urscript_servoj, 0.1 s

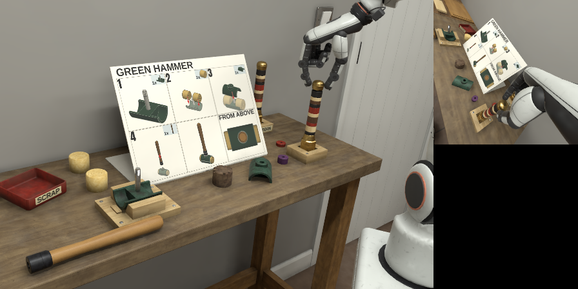R joints 66 -2 100 13 83 -101, 371 -379 230, 0 0 -100, 100 3 0, 19, tips 20 37 177, 22 91 178, 9 63 99, -14 58 89, -30 57 80. Torso joints 430. Base. Camera 242 878 561, 28 -87 -41, -94 -34 7
servoj([1.1559, -0.0274, 1.7516, 0.2234, 1.4427, -1.7693])
rq_move(220)
set_thumb([0.020, 0.037, 0.177])
set_index([0.022, 0.091, 0.178])
set_middle([0.009, 0.063, 0.099])
set_ring([-0.014, 0.058, 0.089])
set_little([-0.030, 0.057, 0.080])
set_torso([0.430])
set_base([0.000, 0.000, 0.0000])

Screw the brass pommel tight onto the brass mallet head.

servoj([1.1554, -0.0276, 1.7515, 0.2227, 1.4424, -1.7681])
rq_move(219)
set_thumb([0.009, 0.037, 0.177])
set_index([0.033, 0.090, 0.178])
set_little([-0.030, 0.058, 0.079])
set_base([0.000, 0.000, 0.0006])
